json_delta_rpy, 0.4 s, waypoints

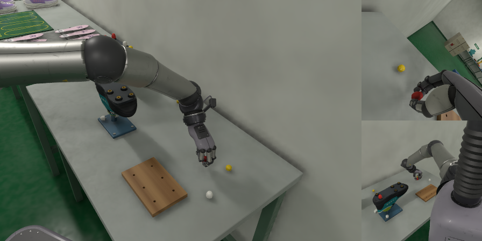R 368 -585 37, 1 1 -100, -65 -76 -1, 11, tips 13 27 104, 20 51 105, 5 50 105, -8 34 53. Base. Camera -194 -743 619, 73 31 -61, 40 -92 2

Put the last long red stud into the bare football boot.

{"arm": {"position": {"x": 30.8, "y": 79.1, "z": 70.0}, "rotation": {"roll": 0.0, "pitch": -0.1, "yaw": 24.5}, "grip": 0.00, "thumb": {"thumb_x": 0.5, "thumb_y": 9.5, "thumb_z": -3.0}, "index": {"index_x": -1.0, "index_y": -6.5, "index_z": -1.5}, "middle": {"middle_x": -0.4, "middle_y": -4.5, "middle_z": -1.9}, "ring": {"ring_x": 0.0, "ring_y": 0.0, "ring_z": -3.3}}, "base": {"forward": 0.3, "left": 0.8, "turn_left": 0.1}}
